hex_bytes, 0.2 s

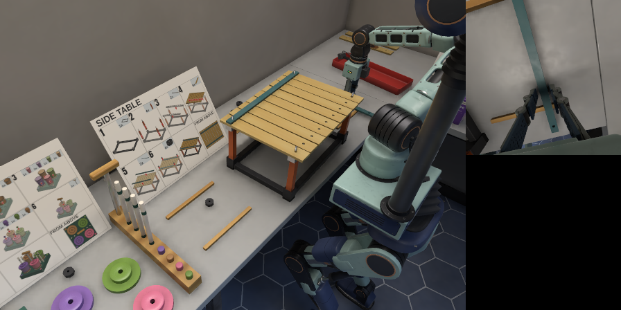R 475 846 1276, 0 100 1, 68 0 74, 31. Base. Camera 880, 0 67 74, 100 0 0

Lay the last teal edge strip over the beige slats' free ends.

800800800800800800FE2800800800
